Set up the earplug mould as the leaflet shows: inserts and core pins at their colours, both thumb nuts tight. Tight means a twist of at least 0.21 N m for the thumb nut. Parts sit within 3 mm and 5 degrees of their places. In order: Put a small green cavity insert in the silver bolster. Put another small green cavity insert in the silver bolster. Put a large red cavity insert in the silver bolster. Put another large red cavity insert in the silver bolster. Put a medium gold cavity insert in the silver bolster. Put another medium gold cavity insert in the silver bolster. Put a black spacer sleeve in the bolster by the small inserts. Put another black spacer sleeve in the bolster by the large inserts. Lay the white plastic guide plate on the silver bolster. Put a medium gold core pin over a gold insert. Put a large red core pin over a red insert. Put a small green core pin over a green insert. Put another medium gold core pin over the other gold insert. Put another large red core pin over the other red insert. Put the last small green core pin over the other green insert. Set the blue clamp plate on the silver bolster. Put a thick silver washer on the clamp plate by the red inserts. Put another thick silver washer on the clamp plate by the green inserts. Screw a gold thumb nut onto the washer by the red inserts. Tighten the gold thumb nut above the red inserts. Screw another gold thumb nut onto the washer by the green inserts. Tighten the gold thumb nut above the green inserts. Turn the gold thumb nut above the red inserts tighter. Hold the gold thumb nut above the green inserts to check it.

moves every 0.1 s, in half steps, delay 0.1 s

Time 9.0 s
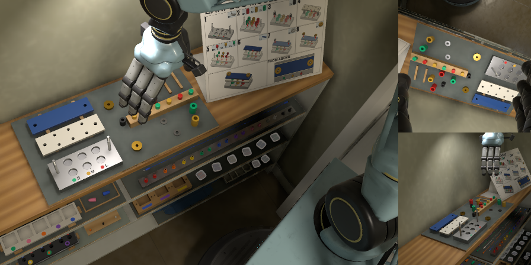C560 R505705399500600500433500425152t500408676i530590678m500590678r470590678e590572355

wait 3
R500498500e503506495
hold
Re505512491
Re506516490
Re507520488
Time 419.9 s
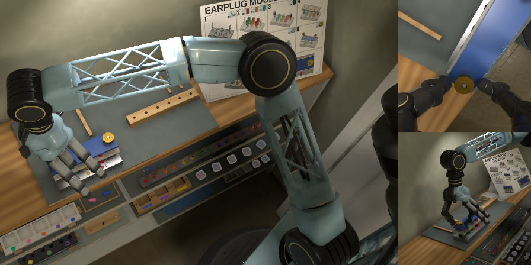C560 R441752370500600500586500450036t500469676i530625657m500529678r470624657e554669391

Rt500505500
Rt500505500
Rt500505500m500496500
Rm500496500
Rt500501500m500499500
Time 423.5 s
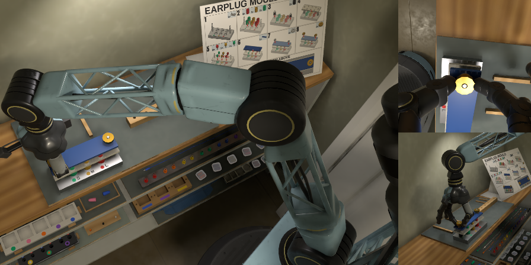C560 R440752369500600500457500590022t500476675i530595676m500522677r470595676e551652354

R500500500500586500500
R500500500500586500500
R500498500500586500500
R500500500500586500500
R500500500500586500500
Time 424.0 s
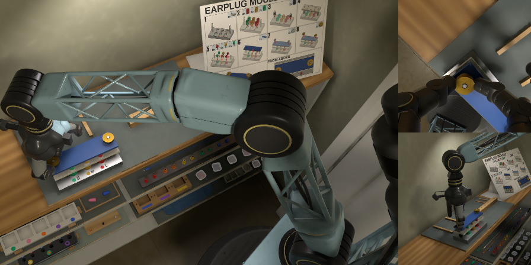C560 R440752369500600500536500593022t500476675i530595676m500522677r470595676e550652348

R500500500500586500500
R502500501500574500500
R502500501500558500500e499500494
R500500500500534500500
hold
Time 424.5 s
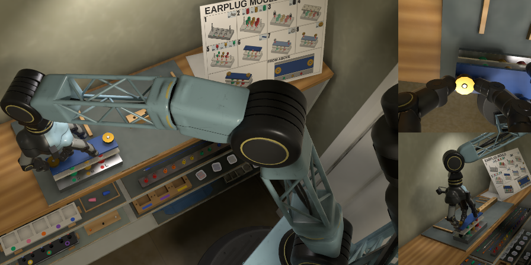C560 R440752370499600500586500551022t500476675i530595676m500522677r470595676e549652344

hold
Rt500510497m500485495
Rt500504499m500494498
Rt500499500m500501500
hold
R502500501t500499500
Rt500499500m500501500
Rt500498500m500502500
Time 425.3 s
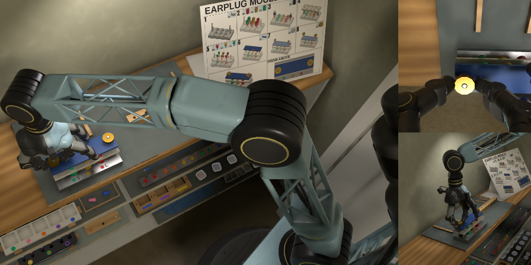C560 R440752370499600500587500550026t500474676i530595676m500524677r470595676e549651344

Rt500496500m500504500
Rt500496500m500503500
Ri500505497r500505497
Rt500498500i500515492m500502500r500517491
Ri500517491r500520488
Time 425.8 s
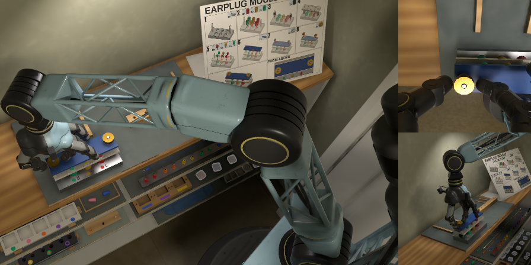C560 R440752370499600500587500550034t500470676i530600673m500527677r470600674e549651344

Rt500499500i500521487r500516490
R500498500500484500500i500516489m500501501r500513490
R500500500500462500500i500511491r500510492
R500500500500440500500i500506495r500508493
R500500500500422500500i500502498
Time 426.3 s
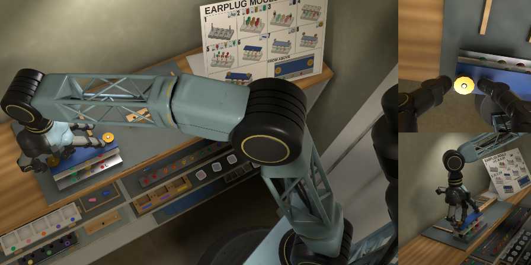C560 R440752370500600500571500570037t500469676i530621660m500529678r470622659e549652346

R502500501500414500500i500505496
R500500500500412500500i500503497
R500500500500412500500i500502498
R500500500500414500500r500501500
R502500501500414500500
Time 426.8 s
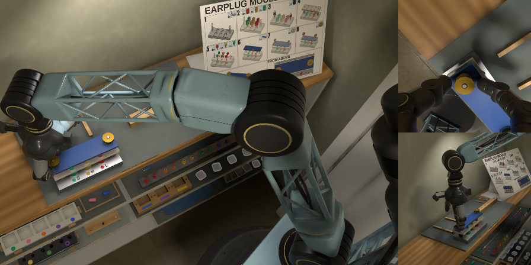C560 R440752369500600500497500600037t500469676i530625657m500529678r470625657e550652351

R500498500500414500500
R500498500500412500500
R501500498500412500500e506504529
R502500501500414500500
R502500501500414500500
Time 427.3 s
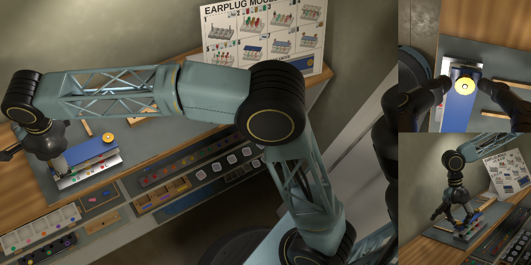C560 R440752369500600500425500566037t500469676i530625657m500529678r470625657e552653357

R501500498498414499500
R500500500498414499500
R499500502500412500500
R500498500500412500500
R500498500500412500500
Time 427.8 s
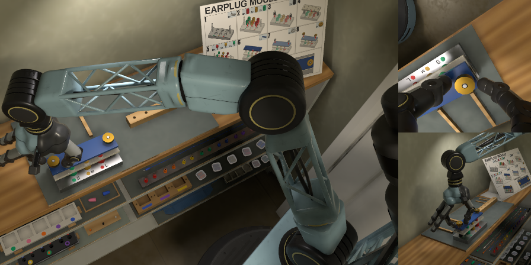C560 R441752369500600500401500489037t500469676i530625657m500529678r470625657e553655364

R500500500500410500500
R500502500500410500500e504512535
R500500500500410500500
R502500501500410500500
R501500498500410500500
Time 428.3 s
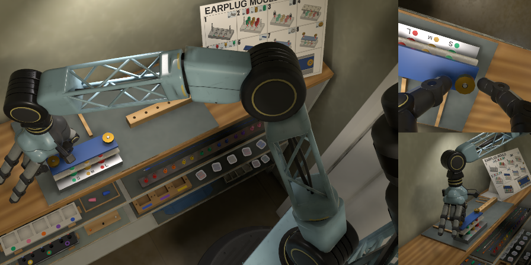C560 R441752369500600500443500418037t500469676i530625657m500529678r470625657e554658372

R500500500500408500500
R499500502500408500500
R500500500500410500500e498522541
R500500500500410500500
R499500502500410500500
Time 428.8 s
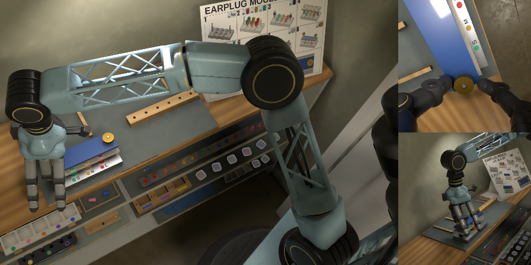C560 R441752370500600500525500403037t500469676i530625657m500529678r470625657e554662382

R500500500500410500500
R500500500500410500500
R500500500500418500500
R500500500501434498500
R500500500500458500500
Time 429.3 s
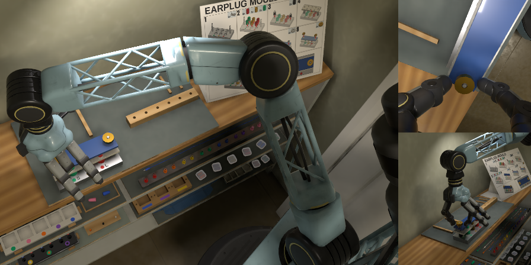C560 R440752370500600500586500449037t500469676i530625657m500529678r470625657e553668390

R500500500500482500500
hold
hold
hold
Rt500504500m500496500
Rt500505500m500494500
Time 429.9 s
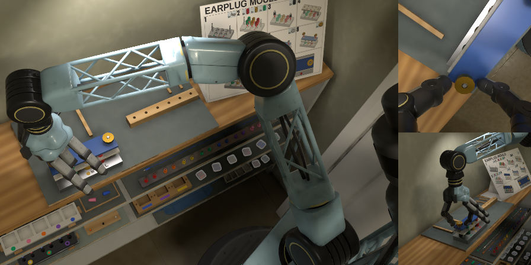C560 R440752370500600500590500456037t500469676i530625657m500529678r470625657e553669391

Rt500505500
Rt500505500m500495500
Rt500503499i500499501m500496498
Rt500506498i500495504m500489496r500497503
Rt500511496i500493506m500482493r500493506
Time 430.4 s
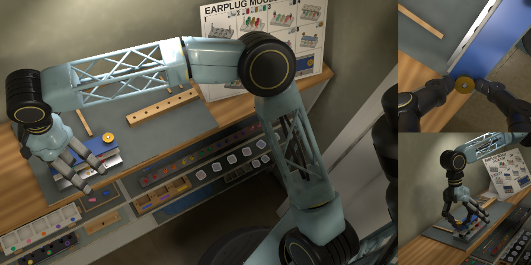C560 R440752370500600500590500456025t500475676i530623658m500523678r470624657e553669391

Rt500512496i500493506m500480493r500492507
Rt500512496i500492506r500492506
Rt500512496i500492506r500492506
R500498500500512500500i500492506r500492506e499502502
R500500500500532500500t500511496i500492505m500482493r500492505
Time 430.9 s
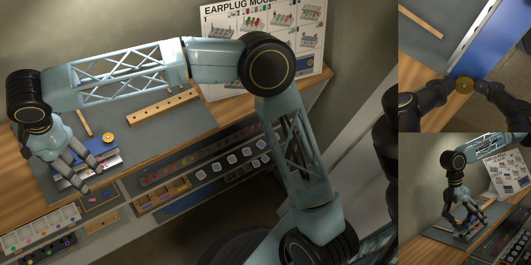C560 R440752370500600500588500453022t500476675i530612667m500521678r470613667e553669391

R500500500500554500500i500492505m500483494r500492505
R500498500500574500500t500510497i500493504r500495503
R500498500500586500500i500493504r500494503
R500498500500590500500
R500500500500590500500i500495503m500484494r500495503
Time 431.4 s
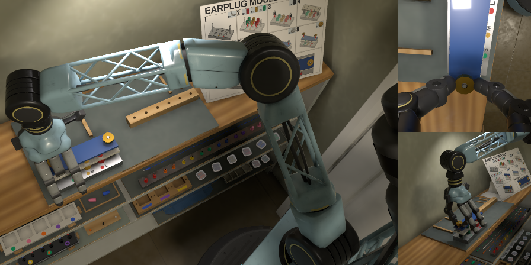C560 R441752370501600500538500408023t500476675i530601674m500522678r470602673e553663383

R502498501500590500500i500496502r500495502
R502498501500590500500m500485495e503482469
R500500500500590500500t500509497i500499500
R500500500500590500500i500499500r500497501
R503498499500590500500
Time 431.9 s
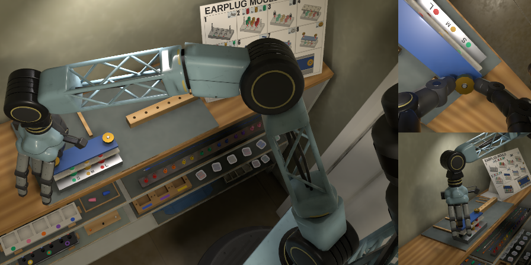C560 R441752369500600500456500410023t500476675i530597675m500522678r470597675e553659374

R503500499500590500500i500497501m500486495
R500500500500590500500
R500498500500590500500t500508497
R502498501500590500500e499492476
R502500501501590498500
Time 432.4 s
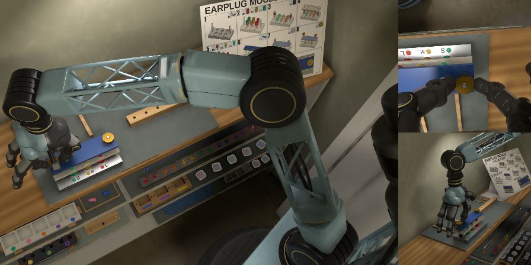C560 R441752369500600499403500474023t500476675i530595676m500522678r470595676e553655365

R502500501501590498500
R501498498500590500500
R501498498500590500500t500509497m500484495
R500500500500590500500
R500500500500590500500
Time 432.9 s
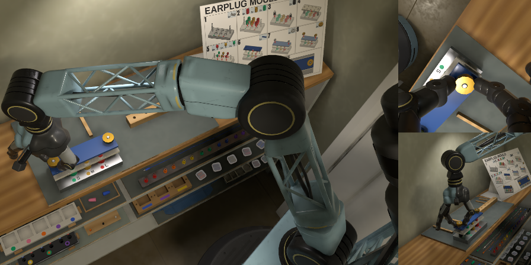C560 R440752369500600499417500555023t500476675i530595676m500522678r470595676e552653358

R502500501500588500500
R501500498500586500500
R501500498500586500500m500486495e497496482
R501500498500586500500
R500500500500586500500
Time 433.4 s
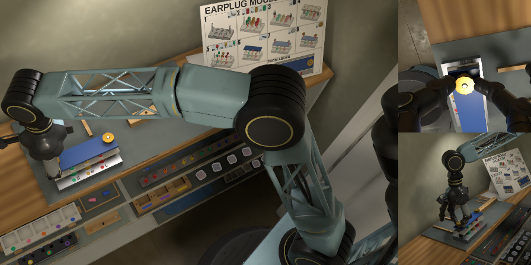C560 R440752369499600499484500599023t500476675i530595676m500522678r470595676e551652352

R500500500501586498500t500508497m500487495
R500500500500586500500
R500500500500586500500
R501498498500586500500t500509497m500485495
R500500500500578500500t500510497m500484494
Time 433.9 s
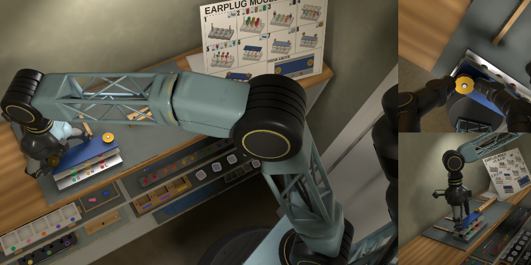C560 R440752370500600500561500580023t500476675i530595676m500522678r470595676e549652346

R500498500500564500500m500483494
R500500500500542500500
R500500500500518500500
hold
hold
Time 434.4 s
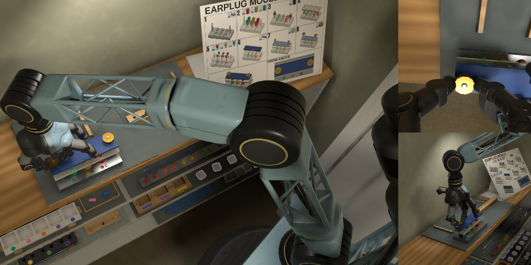C560 R440752370500600500583500555023t500476675i530595676m500522678r470595676e549652344

hold
Rt500505499m500492498
Rt500501500m500499500
Rt500499500m500501500
hold
Rt500499500m500500499
Rt500499500m500501500
Rt500495500i500502499m500505500r500502499
Rt500493500i500515492m500506500r500515492
Rt500495500i500520489r500517491
Rt500498500i500520488m500502500r500516490
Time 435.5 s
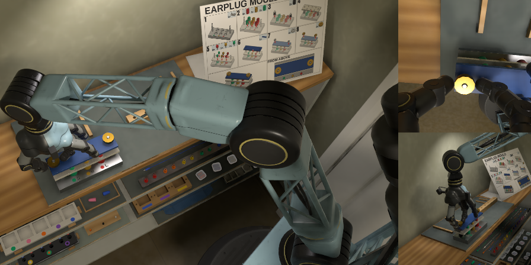C560 R440752370500600500583500556035t500470676i530602673m500528678r470602672e549652344

Ri500516489r500515489
Ri500511491r500513490
R500498500500488500500i500507494r500509494
R500498500500468500500i500503497r500505496e503500514
R502500501500444500500i500505496r500502498
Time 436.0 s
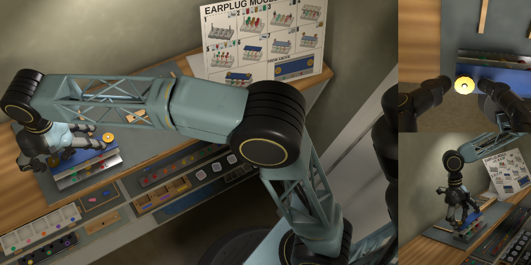C560 R440752370500600500579500561037t500468676i530621660m500529678r470623658e549652345

R502500501500424500500
R501500498500414500500i500504497
R500500500500412500500i500501499
R502500501500412500500
R500500500500412500500
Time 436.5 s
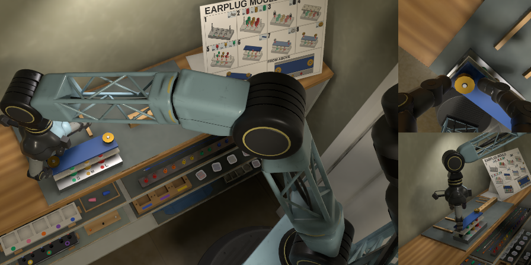C560 R440752369500600500518500598037t500468676i530625657m500529678r470624657e550652350

R500500500500412500500
R500500500500412500500i500502498
R502498501499414502500e508504529
R502498501499412502500
R501500503500412500500
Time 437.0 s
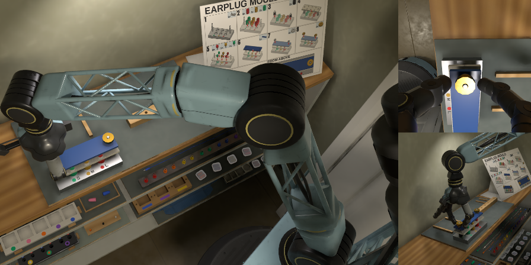C560 R440752369499600500439500579037t500468676i530623659m500529678r470624657e552653356

R501500498500412500500
R501500498498412499500
R502500501500412500500
R497500501500412500500i500503497
R498500499500412500500
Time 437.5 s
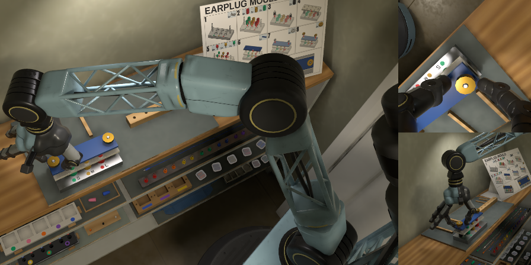C560 R441752369500600500400500508037t500468676i530623659m500529678r470624657e553654363

R500500500500414500500e501510533
R500500500500412500500
R502500501500412500500
R500500500500412500500
R500500500500410500500
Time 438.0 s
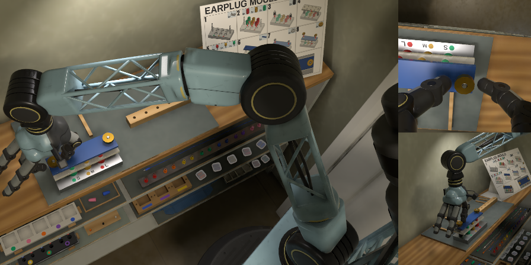C560 R441752369500600500427500432037t500468676i530622659m500529678r470624657e554657371

R499500502500408500500
R500500500500408500500
R500500500500410500500e500520538
R500502500500410500500
R500500500500408500500
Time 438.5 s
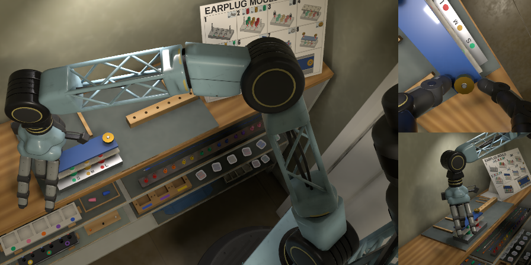C560 R441752370500600500504500400037t500468676i530622659m500529678r470624657e554662380

R500498500500408500500
R502500501500408500500
R502500501500412500500e496526540
R500500500500426500500
R498500499500446500500
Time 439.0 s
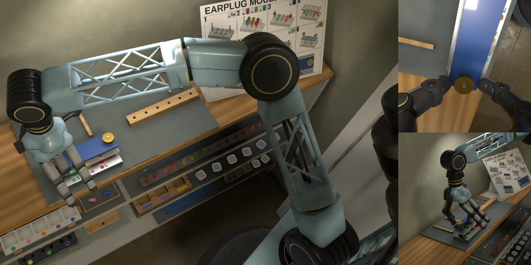C560 R441752370500600500578500437037t500468676i530622659m500529678r470624657e554668390

R501500498500472500500
R500500500
hold
hold
Rt500502500i500502498m500498500
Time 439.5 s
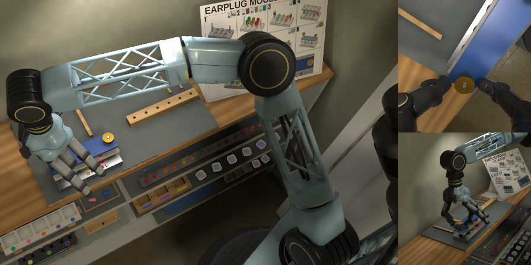C560 R440752370500600500588500452037t500468676i530622659m500529678r470624657e553669391

Rt500505500m500495500
Rt500509500m500492500
Rt500507500i500503497
Rt500506498i500502498m500491497r500498502
Rt500512495i500499501m500480492r500495504
Rt500520491i500495504m500469485r500493506
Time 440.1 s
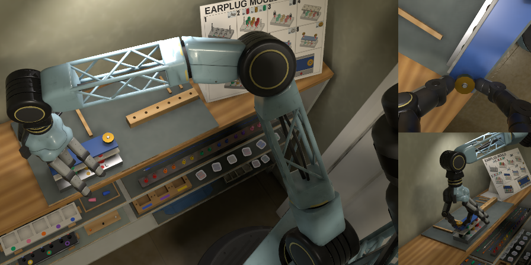C560 R440752370500600500588500452026t500474676i530621661m500523678r470623658e553669391

Rt500520492i500493506m500469486r500492506
Rt500521492i500492506m500468486r500492506
Ri500493505r500492506
R502498501500504500500i500495504m500469486r500492505
R502498501500522500500r500492505
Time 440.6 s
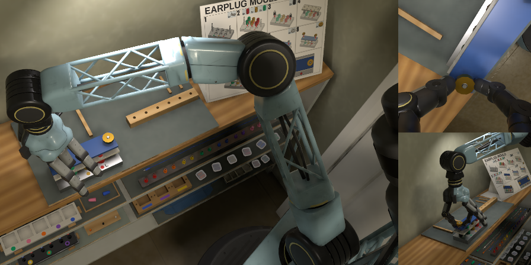C560 R440752370500600500588500452023t500475675i530609670m500522677r470612666e553669391

R501498498500546500500r500492505
R501498498500570500500i500499500r500492505
R503498499500584500500r500492504
R503498499500590500500i500498501r500491504e502478466
R502498501500592500500i500495503r500493503
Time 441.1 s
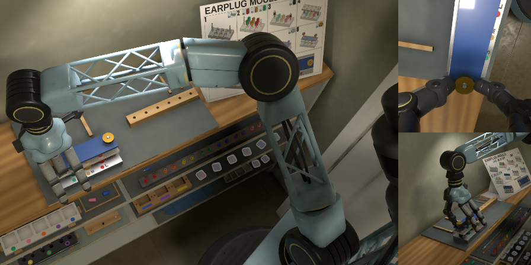C560 R441752370500600500549500413023t500475675i530607671m500522677r470600674e554664383

R502496501500592500500i500494503
R503496499500592500500
R501498498500592500500
R501498498501590498500i500496502
R500496500501590498500i500495502
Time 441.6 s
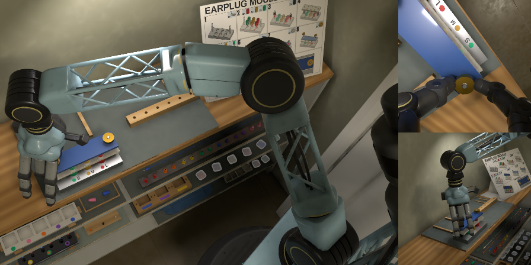C560 R441752369500600500466500406023t500476675i530601674m500522677r470595676e553659373

R500496500500592500500e501488472
R501498498502592501500
R501498498502580501500i500498501
R501496498500564500500
R500496500500540500500
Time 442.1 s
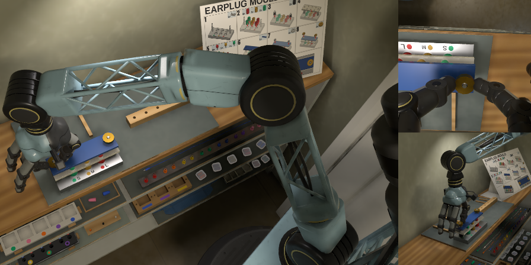C560 R441752369500600500409500459022t500476675i530595676m500522677r470595676e553656366

R500498500500518500500
hold
hold
hold
R501498498500504500500
R501498498500536500500
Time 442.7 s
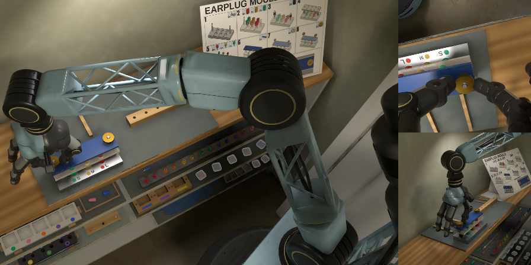C560 R441752369500600500404500472022t500476675i530594676m500522677r470595676e553655365

R501498498500570500500
R501498498500560500500
R500498500500526500500
hold
hold
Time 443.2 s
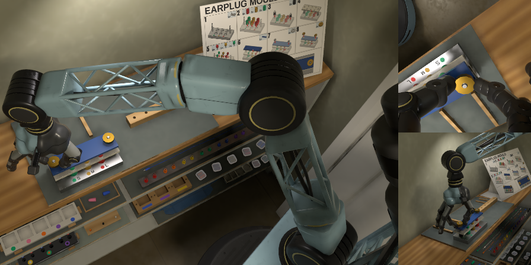C560 R441752369500600500400500509022t500476675i530594676m500522677r470595676e552654362

R500498500500538500500
R500498500500574500500
R498496499500562500500
R500498500500526500500
R500498500
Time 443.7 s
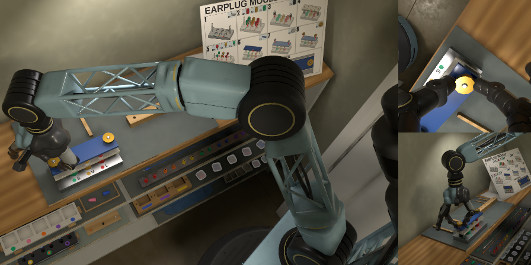C560 R440752369500600499411500546022t500476675i530594676m500521677r470595676e552653358

hold
R500498500500500500500
R500498500500526500500
R500498500500562500500e497498489
R500496500500566500500
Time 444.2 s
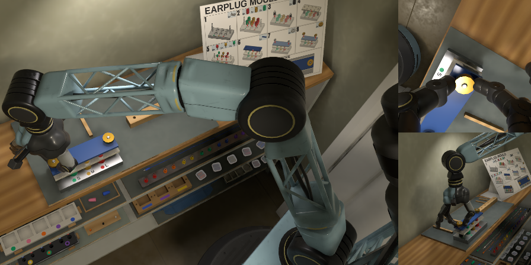C560 R440752369500600500423500564022t500476675i530594676m500521677r470595676e552653357

R500496500500538500500
hold
hold
R500498500500536500500
R498498499500572500500
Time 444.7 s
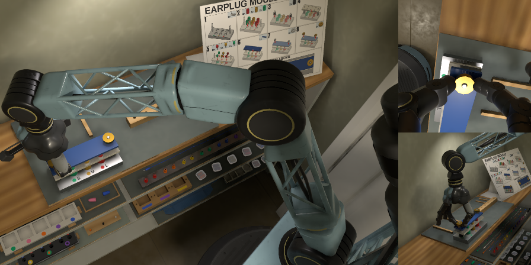C560 R440753369500600500443500582022t500476675i530594676m500521677r470595676e551653355

R498496499500562500500
R500496500500526500500
hold
hold
R500498500500500500500
R500498500500502500500
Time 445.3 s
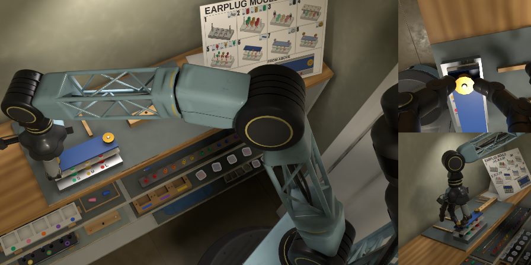C560 R440752369500600500468500595022t500476675i530594676m500521677r470595676e551652353

R500498500500526500500
R500498500500562500500
R500498500500566500500
R500498500500538500500
hold
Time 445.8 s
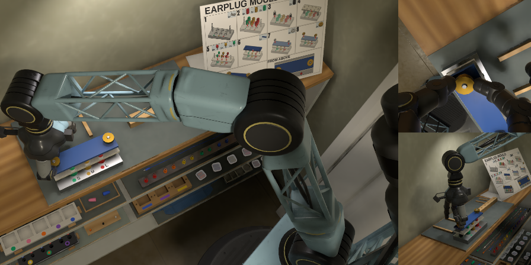C560 R440753369500600500506500600022t500476675i530594676m500521677r470595676e550652350

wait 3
R500496500
hold
hold
R500496500500536500500
R500496500500572500500
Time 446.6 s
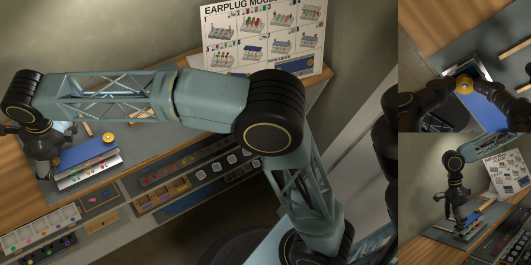C560 R440752369500600500516500599022t500476675i530594676m500521677r470595676e550652349

R500496500500562500500
R500496500500528500500
hold
hold
R500496500500536500500
